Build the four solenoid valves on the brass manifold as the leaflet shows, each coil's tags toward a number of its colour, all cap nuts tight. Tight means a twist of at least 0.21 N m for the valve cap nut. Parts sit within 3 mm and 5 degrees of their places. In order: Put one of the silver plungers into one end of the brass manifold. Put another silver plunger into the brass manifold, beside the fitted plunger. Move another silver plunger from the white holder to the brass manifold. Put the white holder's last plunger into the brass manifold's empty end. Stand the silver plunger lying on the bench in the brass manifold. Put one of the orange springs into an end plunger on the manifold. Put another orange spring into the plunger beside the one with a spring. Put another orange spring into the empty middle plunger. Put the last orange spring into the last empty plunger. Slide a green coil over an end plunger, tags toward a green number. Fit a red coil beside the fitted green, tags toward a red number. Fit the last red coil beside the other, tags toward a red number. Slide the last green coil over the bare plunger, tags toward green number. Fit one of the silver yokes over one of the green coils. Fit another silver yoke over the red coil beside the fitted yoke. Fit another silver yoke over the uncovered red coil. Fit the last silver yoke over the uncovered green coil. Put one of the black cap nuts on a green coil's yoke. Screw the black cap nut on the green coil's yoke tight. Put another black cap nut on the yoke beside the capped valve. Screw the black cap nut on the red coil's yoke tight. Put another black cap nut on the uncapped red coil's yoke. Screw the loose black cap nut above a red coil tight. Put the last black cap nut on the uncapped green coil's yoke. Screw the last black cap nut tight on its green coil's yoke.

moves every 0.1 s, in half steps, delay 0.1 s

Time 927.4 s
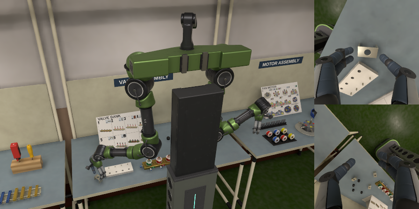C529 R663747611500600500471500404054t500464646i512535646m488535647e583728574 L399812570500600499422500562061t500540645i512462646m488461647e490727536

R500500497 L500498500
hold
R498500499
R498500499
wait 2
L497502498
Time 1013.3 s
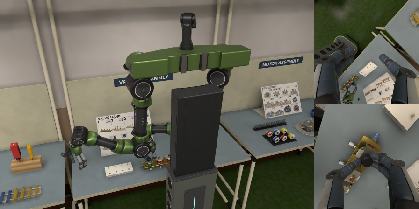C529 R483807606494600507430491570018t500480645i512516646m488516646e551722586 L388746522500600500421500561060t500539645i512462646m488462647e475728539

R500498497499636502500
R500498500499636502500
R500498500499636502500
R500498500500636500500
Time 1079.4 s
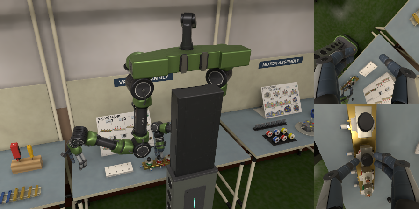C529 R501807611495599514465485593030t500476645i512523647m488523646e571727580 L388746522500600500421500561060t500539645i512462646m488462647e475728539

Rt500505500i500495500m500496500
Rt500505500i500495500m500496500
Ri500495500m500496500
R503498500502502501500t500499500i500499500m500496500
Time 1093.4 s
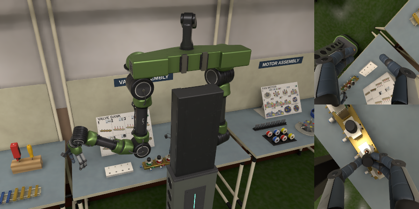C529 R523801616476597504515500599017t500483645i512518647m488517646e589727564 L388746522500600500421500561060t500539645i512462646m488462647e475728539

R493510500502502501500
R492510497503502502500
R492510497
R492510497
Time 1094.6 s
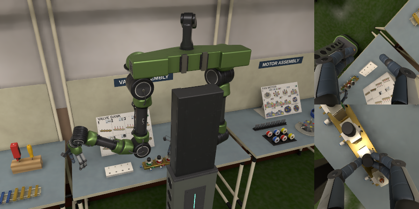C529 R520806617475597506516498599017t500483645i512518647m488517646e588728566 L388746522500600500421500561060t500539645i512462646m488462647e475728539

R493500500499500494500
R491500499498500489500
R493500500497500483500
R493500500498500479500
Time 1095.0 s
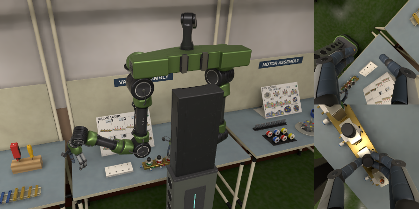C529 R519807617480598506516497599017t500483645i512518647m488517646e587728567 L388746522500600500421500561060t500539645i512462646m488462647e475728539

R493500503496500478500
R493500503496500478500
R496500502497500480500
R497500500498500486500
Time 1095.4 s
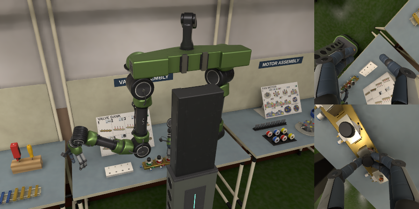C529 R519807617495600503516497599017t500483645i512518647m488517646e583728573 L388746522500600500421500561060t500539645i512462646m488462647e475728539

R500500500499500492500
hold
hold
R500500500500504500500
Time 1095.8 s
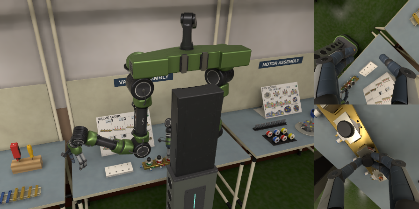C529 R519807617499600503516497599017t500483645i512518647m488517646e581728574 L388746522500600500421500561060t500539645i512462646m488462647e475728539

R500500500500520500500
R499500502500546500500
R499500502500582500500
R499500502500612500500
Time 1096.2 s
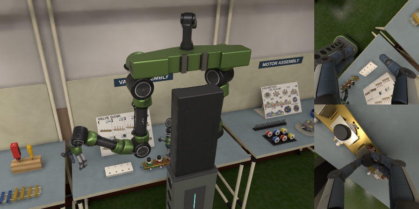C529 R518807617500600503532497595017t500483645i512518646m488517646e582728573 L388746522500600500421500561060t500539645i512462646m488462647e475728539

R499500502500630500500
R499500502502636501500
R499500502502638501500
R500500503502636501500
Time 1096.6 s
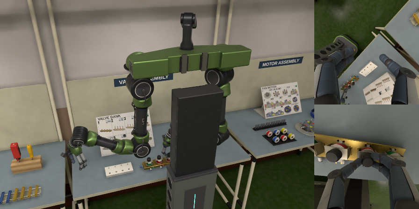C529 R518807617503600502589496545017t500483645i512518646m488517646e590728566 L388746522500600500421500561060t500539645i512462646m488462647e475728539

R500500503500624503500
R502500501502610504500
R502500501503592502500
R500496500503560502500
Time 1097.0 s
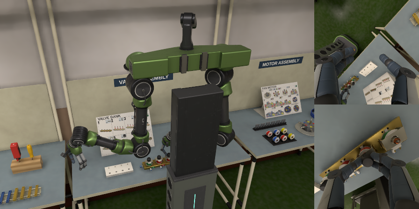C529 R518807617504600500596496472017t500483645i512518646m488517646e597726561 L388746522500600500421500561060t500539645i512462646m488462647e474728539

R500494500502528501500
hold
hold
hold
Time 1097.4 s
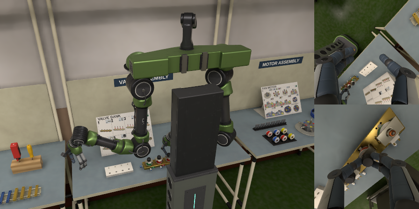C529 R518807618503600500589497455017t500483645i512518647m488517646e599726561 L388746522500600500421500561060t500539645i512462646m488462647e475728539

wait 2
R500494500498476496500t500514495i500486495m500489496
R500492500496448492500t500504499i500496499m500497499
R501492498497416490500t500499500i500501500m500501500
R501490498497392490500t500498500i500502500m500502500
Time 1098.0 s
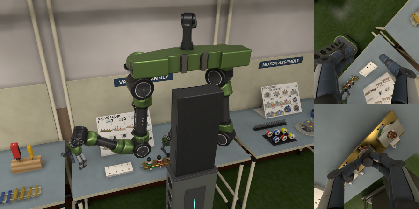C529 R518807618506600500594495467018t500482645i512518647m488517647e597726562 L388746522500600500421500561060t500539645i512462646m488462647e475728539

R501492498500374490500t500497499i500503499m500503499
R501496496500362490500t500497499i500504499m500504499
R501500496503358490500t500494500i500505500m500507500
R501500496504356491500
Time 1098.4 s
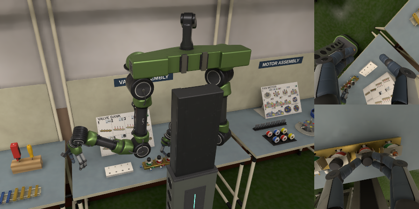C529 R518806617511599506592488536025t500478645i512521646m488521646e591727565 L388746522500600500421500561060t500539645i512462646m488462647e475728539

R505500496503354492500m500503500
R506498495501354496500m500501500
R508498496500354497500i500501500
R508500496500356497500
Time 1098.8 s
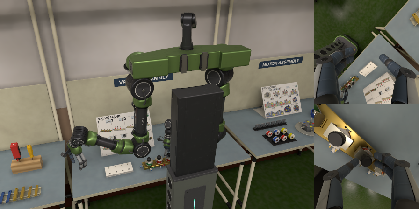C529 R518806617504598517530482594034t500473645i512525647m488526646e586728571 L388746522500600500421500561060t500539645i512462646m488462647e475728539

R507500497500356497500
R506500499500356497500
R504498501500356497500
R504500501500356497500
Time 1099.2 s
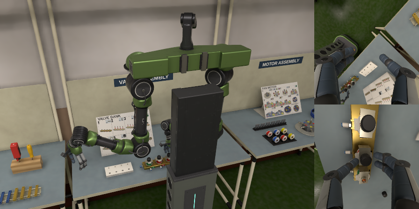C529 R518806617490598515446482582035t500473645i512525647m488526646e582728573 L388746522500600500421500561060t500539645i512462646m488462647e475728539

R504500501500356497500
R504500501498356499500
R504498501500356500500
R502500501501356498500
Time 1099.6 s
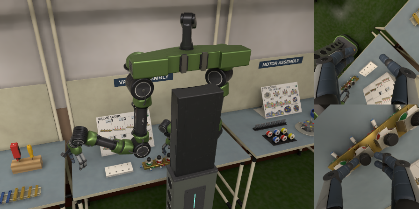C529 R518806618482598499402482499035t500473645i512525647m488526646e583728573 L388746522500600500421500561060t500539645i512462646m488462647e475728539

R502500501501354498500
R500500500503354500500
R502500501502356501500
R500498500502356501500
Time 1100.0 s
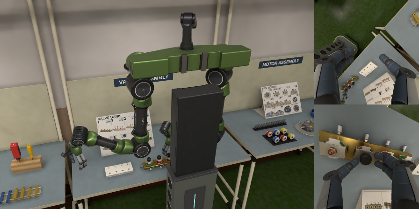C529 R518806618488598487431482430035t500473645i512525647m488526646e586728571 L388746522500600500421500561060t500539645i512462646m488462647e475728539

R500498500502356501500
R498498499502356501500
R498502499500360503500
R498504499500368503500
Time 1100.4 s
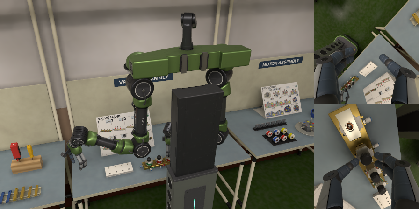C529 R518806618503598482511482402035t500473645i512525647m488526646e591728568 L388746522500600500421500561060t500539645i512462646m488462647e475728539

R500504500500392503500
R499502502503434502500
hold
hold
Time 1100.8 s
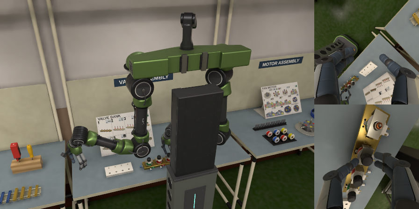C529 R518806618513598488570482431035t500473645i512526647m488526646e593727566 L388746522500600500421500561060t500539645i512462646m488462647e475728539

hold
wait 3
R504500498
hold
hold
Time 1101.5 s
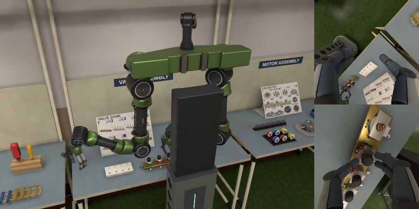C529 R518806618513599489572483433035t500473645i512526647m488526646e593727566 L388746522500600500421500561060t500539645i512462646m488462647e475728539

hold
Rt500505500i500495500m500496500
hold
Ri500495500m500496500
Rt500505500i500495500m500496500
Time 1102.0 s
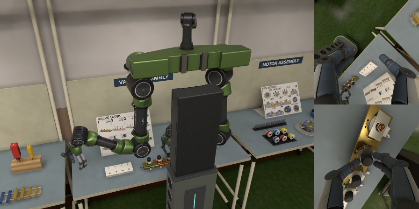C529 R518806618513599489572483433027t500477645i512522647m488523646e593727566 L388746522500600500421500561060t500539645i512462646m488462647e475728539

Ri500495500m500496500
Rt500502500i500495500m500496500
R503498500499510502500t500499500i500499500m500496500
R504498501499528502500m500496500
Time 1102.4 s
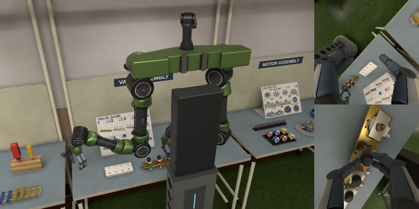C529 R518806618513599489572483433022t500479646i512519647m488519646e593727566 L388746522500600500421500561060t500539645i512462646m488462647e475728539

R504498501500558500500t500505498i500495498m500498499
R504500501498592499500t500511497i500492497m500495498
R504500501498618499500t500511497
R504500501500630500500t500511496m500495498
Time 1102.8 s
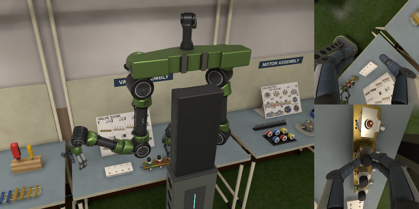C529 R518806618507598483540482410020t500480645i512517646m488517646e593727567 L388746522500600500421500561060t500539645i512462646m488462647e475728539

R506498499501634498500t500512496i500492498m500494498
R507498497501636498500t500513495i500491497m500492497
R505498496501636498500i500490497
R505498496500636497500
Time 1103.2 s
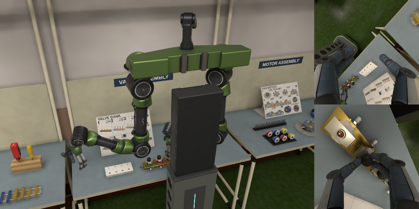C529 R519806618491598485452482414019t500481645i512517647m488517646e589728570 L388746522500600500421500561060t500539645i512462646m488462647e475728539

R505498496500636497500
R503498495498636499500
R503498495498634499500
R501498496498634499500
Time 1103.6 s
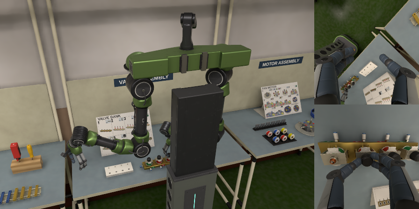C529 R519806618483598495407482468019t500481645i512517647m488517646e585728572 L388746522500600500421500561060t500539645i512462646m488462647e475728539

R501498496498634499500
R501498496498636499500
R500498497498636499500
R500498497497636500500
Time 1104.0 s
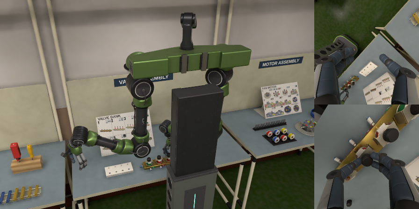C529 R519807617485598509413482547019t500481645i512517647m488517646e582728573 L388746522500600500421500561060t500539645i512462646m488462647e475728539

R498498499499634502500
R498498499499634502500
R498498499499636502500
R497498500499636502500
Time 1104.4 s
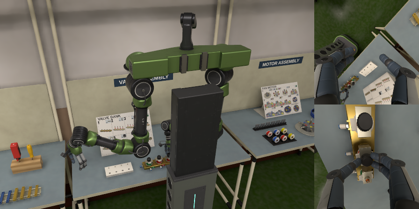C529 R519807617496598517475483595019t500481645i512517647m488517646e583728573 L388746522500600500421500561060t500539645i512462646m488462647e475728539

R497498500499636502500
R499498502500636503500
R499498502502636501500
R500498503502636501500
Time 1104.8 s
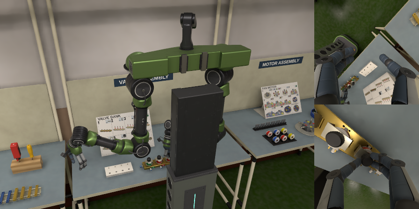C529 R518807617512598513562482577019t500481645i512517647m488517646e587728569 L388746522500600500421500561060t500539645i512462646m488462647e474728539

R500498503502636501500
R502498504503636502500
R502498504503634502500
R505498503503630502500
